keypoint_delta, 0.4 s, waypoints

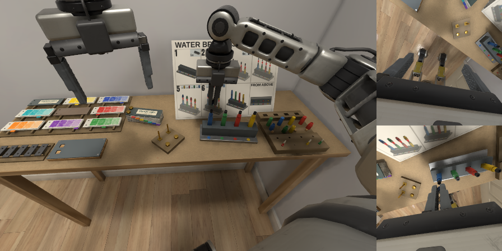R 78 292 405, 0 100 0, 100 0 -6, 6. L -135 156 256, 0 100 0, 91 0 41, 110. Camera 449, 0 71 71, 100 0 0

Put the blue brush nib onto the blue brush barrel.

R500506500505499499495499500 L500500500500500500500500500
